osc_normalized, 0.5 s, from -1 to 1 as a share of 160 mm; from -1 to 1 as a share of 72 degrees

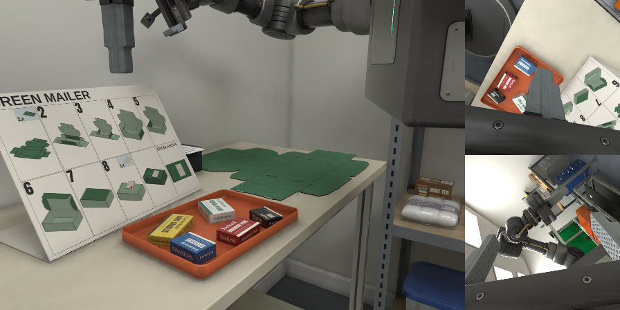R 531 -130 430, -9 97 -22, -36 -24 -90, 110. L 441 170 313, 1 0 -100, 100 -4 1, 0. Base. Camera 214 567 308, 23 -95 -23, -97 -23 -1

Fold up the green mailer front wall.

[-0.020, 0.204, -0.172, -0.312, -0.200, 0.080, -1.00, 0.000, 0.000, 0.000, 0.000, 0.000, 0.000, 1.00, 0.000, 0.000, 0.000]
